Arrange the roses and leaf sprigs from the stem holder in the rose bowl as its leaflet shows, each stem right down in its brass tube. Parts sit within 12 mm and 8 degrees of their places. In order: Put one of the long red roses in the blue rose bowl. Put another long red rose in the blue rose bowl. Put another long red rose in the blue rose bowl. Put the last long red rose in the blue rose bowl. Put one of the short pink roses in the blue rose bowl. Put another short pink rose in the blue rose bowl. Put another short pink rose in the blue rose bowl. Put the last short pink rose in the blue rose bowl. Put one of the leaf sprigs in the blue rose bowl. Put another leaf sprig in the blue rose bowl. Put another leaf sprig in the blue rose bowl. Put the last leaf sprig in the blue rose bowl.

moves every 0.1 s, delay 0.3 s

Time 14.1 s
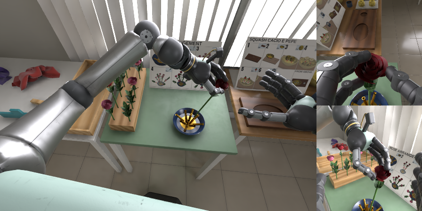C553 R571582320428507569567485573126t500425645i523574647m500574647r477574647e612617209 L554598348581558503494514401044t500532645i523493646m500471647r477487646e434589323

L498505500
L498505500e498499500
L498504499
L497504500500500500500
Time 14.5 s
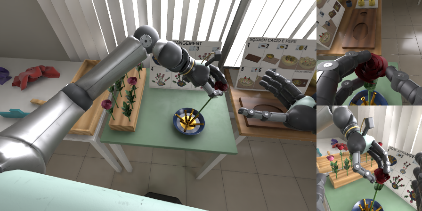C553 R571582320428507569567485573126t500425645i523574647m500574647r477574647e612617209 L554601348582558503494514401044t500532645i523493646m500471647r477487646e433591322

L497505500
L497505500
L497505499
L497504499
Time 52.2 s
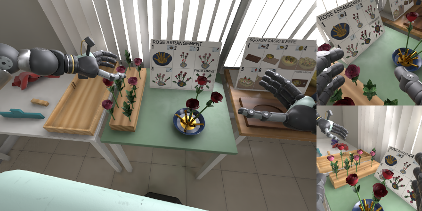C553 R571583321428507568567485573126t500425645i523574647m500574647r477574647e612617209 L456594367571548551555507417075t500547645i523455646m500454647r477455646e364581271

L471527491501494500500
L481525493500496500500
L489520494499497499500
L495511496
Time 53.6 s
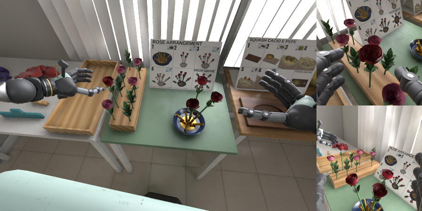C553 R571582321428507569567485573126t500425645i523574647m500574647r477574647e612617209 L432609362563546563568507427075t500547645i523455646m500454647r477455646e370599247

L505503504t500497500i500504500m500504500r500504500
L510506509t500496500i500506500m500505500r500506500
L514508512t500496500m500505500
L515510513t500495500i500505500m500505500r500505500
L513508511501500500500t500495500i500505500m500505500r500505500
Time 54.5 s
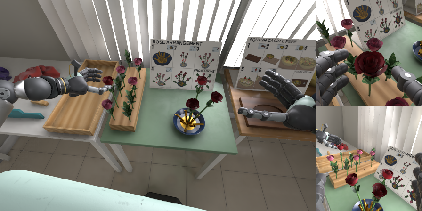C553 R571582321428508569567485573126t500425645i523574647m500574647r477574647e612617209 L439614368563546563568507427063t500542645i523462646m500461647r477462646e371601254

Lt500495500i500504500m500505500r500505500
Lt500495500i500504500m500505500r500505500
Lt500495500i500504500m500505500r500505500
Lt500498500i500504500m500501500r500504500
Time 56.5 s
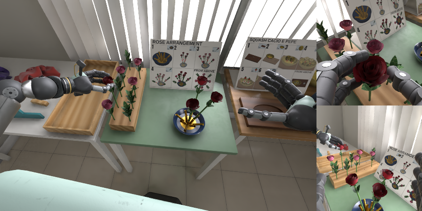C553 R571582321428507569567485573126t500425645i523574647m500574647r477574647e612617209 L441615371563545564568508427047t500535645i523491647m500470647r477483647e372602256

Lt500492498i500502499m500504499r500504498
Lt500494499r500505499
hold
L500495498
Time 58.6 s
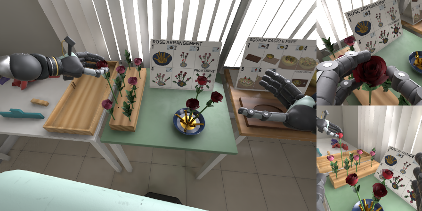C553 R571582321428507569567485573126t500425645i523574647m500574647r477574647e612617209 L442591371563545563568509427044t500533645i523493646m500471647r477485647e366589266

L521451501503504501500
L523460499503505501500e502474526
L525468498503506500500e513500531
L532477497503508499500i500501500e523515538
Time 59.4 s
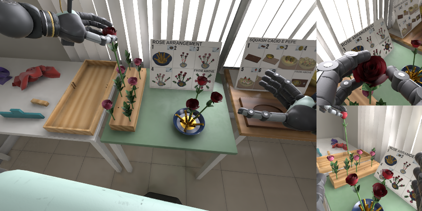C553 R571583321428507569567485573126t500425645i523574647m500574647r477574647e612617209 L458561372569542559559515420044t500533645i523493646m500471647r477485647e368574286

L542531493498513496500
L541532494497512495500
L541533494496512495500
L542532494496513495500
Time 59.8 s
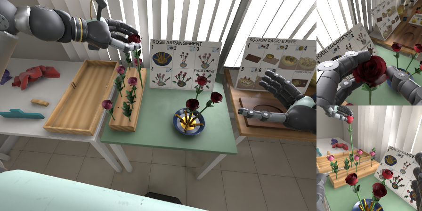C553 R571583320428507569567485573126t500425645i523574647m500574647r477574647e612617209 L481570368581540542540513409044t500533645i523493647m500471647r477485647e381585297

L541532495496513495500
L540531496496512495500
L538528496496511495500
L532523496497510496500i500499500r500505498
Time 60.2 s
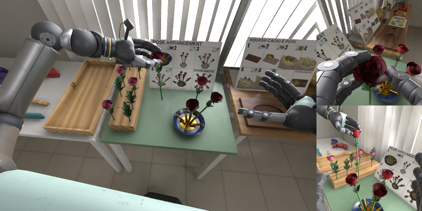C553 R571583320428508569567485573126t500425645i523574647m500574647r477574647e612617209 L500584366590536523522505403044t500533645i523493647m500471647r477485647e393595302

L525517497498508497500
L518511497498505497500
L508505498
L501501499500500500500
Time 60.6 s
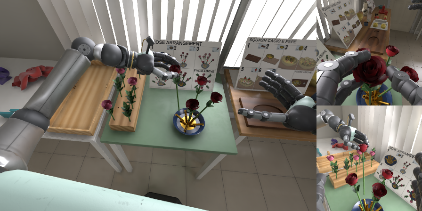C553 R571583320428507569567485573126t500425645i523574647m500574647r477574647e612617209 L516596364595531505506498400044t500533645i523493647m500471646r477485647e404600306

L498499499
hold
hold
hold
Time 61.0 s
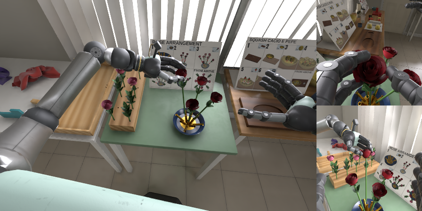C553 R571583320428507569567485573126t500425645i523574647m500574647r477574647e612617209 L520598364596529502503497400044t500533645i523492646m500471646r477485647e406601307

L498499499
hold
hold
hold
L499500499
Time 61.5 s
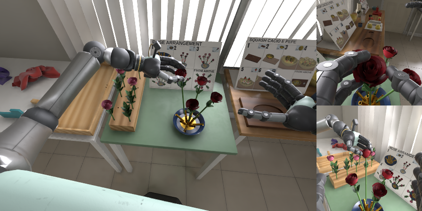C553 R571583320428507569567485573126t500425645i523574647m500574647r477574647e612617209 L519598364596529502503497400044t500533645i523492646m500471646r477485647e406601307

L498502499500500498500
L498504499500500497500
L499505499
L500504499500500499500
L501505499
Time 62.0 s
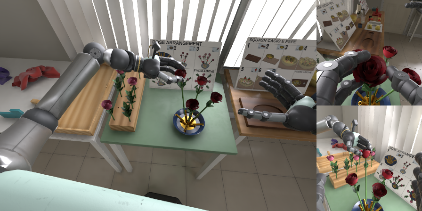C553 R571583320428507569567485573126t500425645i523574647m500574647r477574647e612617209 L519600364596527502503497400044t500533645i523492646m500471646r477485647e406602306

L502505498
L502504498
L501504498
L500504499
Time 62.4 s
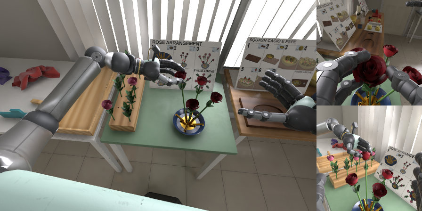C553 R571583320428507569567485573126t500425645i523574647m500574647r477574647e612617209 L519602364596526502503497400044t500533645i523492646m500471646r477485647e406603305

L500505499
L500505498
L500505498
L500504498
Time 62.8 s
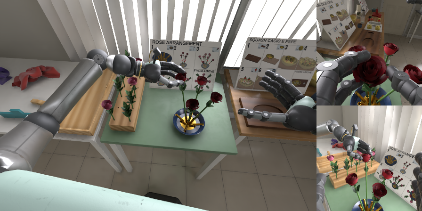C553 R571583320428507569567485573126t500425645i523574647m500574647r477574647e612617209 L520604364596526502503497400044t500533645i523492646m500471646r477485647e406604305

L501504499
L501505499
L500505498
L500505498
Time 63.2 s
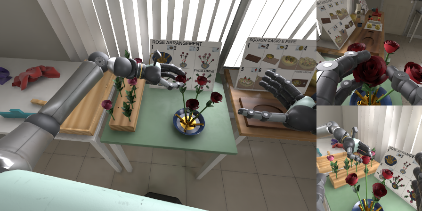C553 R571583320428507569567485573126t500425645i523574647m500574647r477574647e612617209 L520607364596526502503497400044t500533645i523492646m500471646r477485647e407605304

L500505498
L500505499
L500504499
L500504498
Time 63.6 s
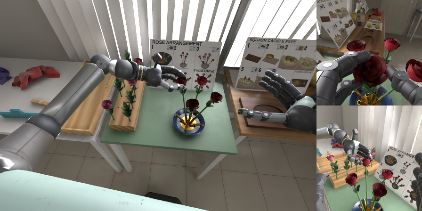C553 R571583320428507569567485573126t500425645i523574647m500574647r477574647e612617209 L521609363596526502503497400044t500533645i523492646m500471646r477485647e407606303

L500505498
L500505498
L501504498
L501504499
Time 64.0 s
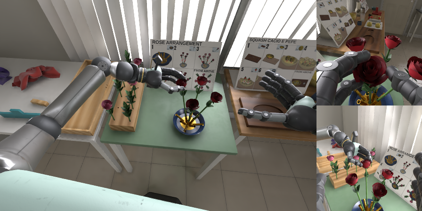C553 R571583320428507569567485573126t500425645i523574647m500574647r477574647e612617209 L521611363596526502503497400044t500533645i523492646m500471646r477485647e407606303

L500505499
L500505498
L500505498
L501504499
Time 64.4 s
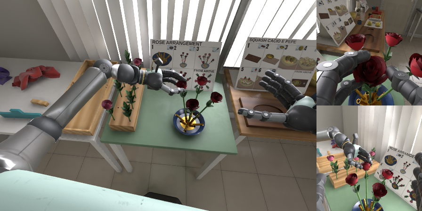C553 R571583320428507569567485573126t500425645i523574647m500574647r477574647e612617209 L522614363596527502503497400044t500533645i523492646m500471646r477485647e408607302

L501504499
L499499499t500492498i500501500
Lm500505499
hold
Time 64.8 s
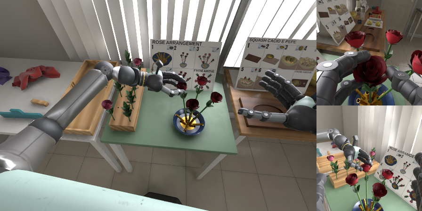C553 R571583320428507569567485573126t500425645i523574647m500574647r477574647e612617209 L522616363596526502503497400044t500533645i523492646m500471646r477486646e408608302

hold
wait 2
Lt500494499m500504500r500503499
Lt500497500i500501500m500502500r500501500
Lt500501500i500499500m500500499r500499500
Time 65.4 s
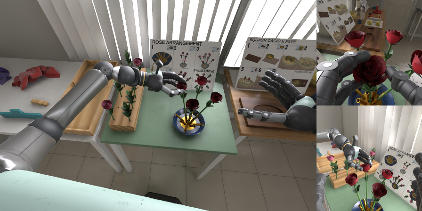C553 R571583320428507569567485573126t500425645i523574647m500574647r477574647e612617209 L522616363596526502503497400043t500532645i523492647m500471646r477486646e408608302

Lm500499500
Lt500501500
Lt500501500i500498500m500499500r500499500
Lt500502500i500497500m500498500r500497500
Lt500506500i500491500m500494500r500492500
Lt500509500i500482500m500491500r500485500
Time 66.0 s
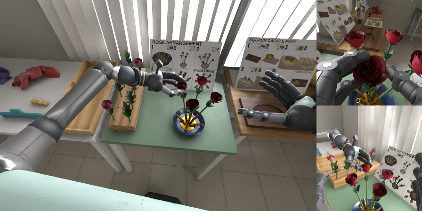C553 R571583320428507569567485573126t500425645i523574647m500574647r477574647e612617209 L522616363596526502503497400047t500534645i523491646m500470647r477485646e408608302

Lt500511500i500481499m500488500r500477499
Lt500512500i500475499m500487500r500474499
Lt500512500i500478500m500489500r500483500
Lt500508500m500494500r500493500
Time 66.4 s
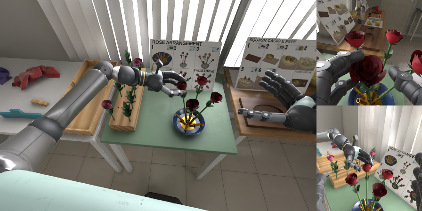C553 R571583320428507569567485573126t500425645i523574647m500574647r477574647e612617209 L522616363596527502503497400063t500542645i523477646m500461647r477470647e408608302

Lt500503500m500499500
Lm500501500
L494498499t500498500m500502500
L488496499m500503500
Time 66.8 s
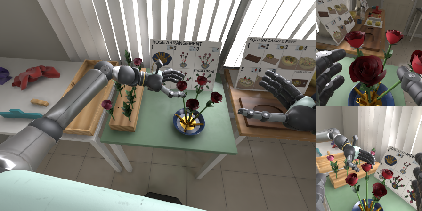C553 R571583320428507569567485573126t500425645i523574647m500574647r477574647e612617209 L522616363596527502503497400083t500552645i523456646m500451647r477455646e408608302

L480494498t500497500m500503500
L473492498t500497500
L465493496501496502500t500497500
L459494495502492504500
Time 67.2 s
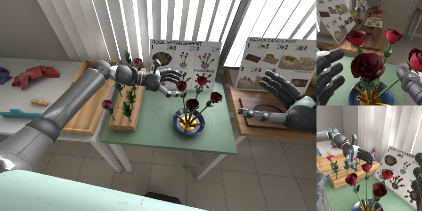C553 R571583320428507569567485573126t500425645i523574647m500574647r477574647e612617209 L517614363596527503503497400078t500550645i523455646m500454647r477455646e404607300

L454496493502490505500
L451499492502489505500
L450502491503488505500
L451503491503488505500
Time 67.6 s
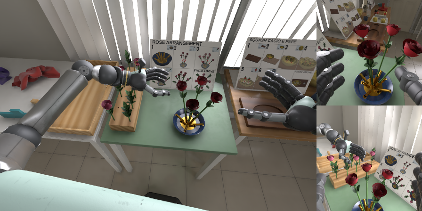C553 R571583320428507568567485573126t500425645i523574647m500574647r477574647e612617209 L503612362595530511512499401075t500548645i523455646m500455647r477455646e395606294

L451503492502488504500
L450502493502488504500
L451501492502489504500
L453501492502489504500
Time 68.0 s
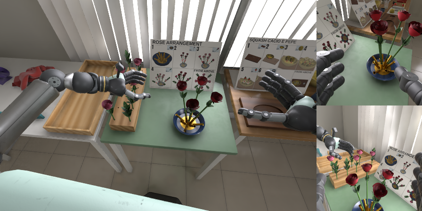C553 R571583320428507568567485573126t500425645i523574647m500574647r477574647e612617209 L478614359587537531532505405075t500547645i523455646m500455647r477455646e374598273

L454502491502489504500e491497459
L452504489501489504500e498507455
L452507485501489504500e502509453
L454511482501490504500e506509452
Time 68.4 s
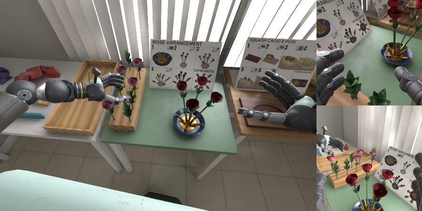C553 R571583321428507568567485573126t500425645i523574647m500574647r477574647e612617209 L460614356580541545545509411075t500547645i523455646m500455647r477455646e366591260

L461517480501491503500e509509455
L469521479500492502500
L478520480500494502500
L486517484500496501500
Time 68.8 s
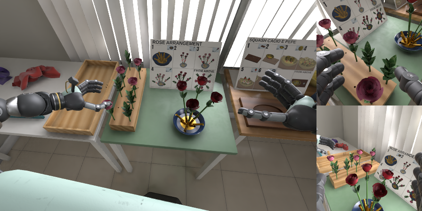C553 R571583321428507568567485573126t500425645i523574647m500574647r477574647e612617209 L437619349568544558559514420075t500547645i523455646m500455647r477455646e367595235

L493511490500498501500
hold
L500500498
L500500499
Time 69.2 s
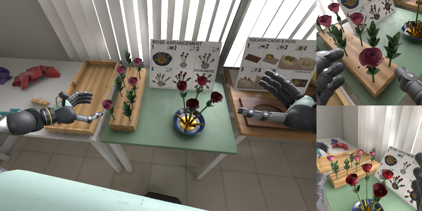C553 R571583321428507569567485573126t500425645i523574647m500574647r477574647e612617210 L430627343563545563564515424075t500547645i523455646m500455647r477455646e371597223

Li500501501r500501501
L504502502t500497500i500505501m500504500r500505501
L510505506t500496500i500505500m500505500r500505500
L513508510t500496500i500505500m500505500r500505500
L514510512t500496500i500505500m500505500r500505500
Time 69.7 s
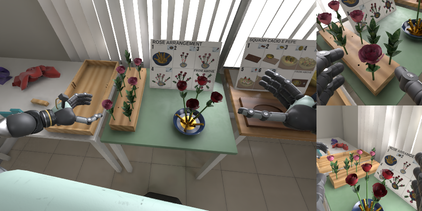C553 R571583321428507569567485573126t500425645i523574647m500574647r477574647e612617210 L431627343563546563564516424074t500547645i523456647m500455647r477456647e371597224

L513509511t500495500i500505500m500505500r500505500
L511507509i500505500m500505500r500505500
L507505506t500495500i500505500m500505500r500505500
L504502503t500495500i500505500m500505500r500505500
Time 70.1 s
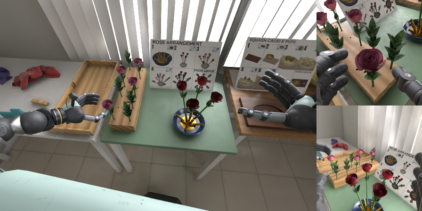C553 R571583321428508569567485573126t500425645i523574647m500574647r477574647e612617209 L436631348563546563564516424063t500542645i523462647m500462647r477462647e372600230

L502500501t500495500i500505500m500505500r500505500
Lt500495500i500505500m500505500r500506500
Lt500495500i500505500m500505500r500506500
Lt500495500i500505500m500506500r500506500
